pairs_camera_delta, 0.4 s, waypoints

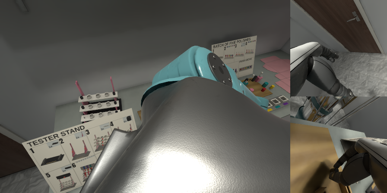R 84 201 755, -16 53 83, -63 59 -50, 4, tips 15 33 125, 16 59 125, 7 45 66. L -475 252 44, 0 65 76, 95 25 -21, 96, tips 15 12 123, 21 -106 124, 4 -106 125. Base. Head -71 50. Camera 749, 0 -65 -76

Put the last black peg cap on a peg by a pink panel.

R: position x=-6 y=-57 z=-63 rotation rx=-0.4 ry=+0.3 rz=+1.0 grip=-4 thumb thumb_x=+1 thumb_y=+7 thumb_z=-2 index index_x=+1 index_y=-6 index_z=-2 middle middle_x=+0 middle_y=-1 middle_z=+0 | L: position x=+0 y=+0 z=+0 | base forward=+0 left=+0 turn_left=+0.0
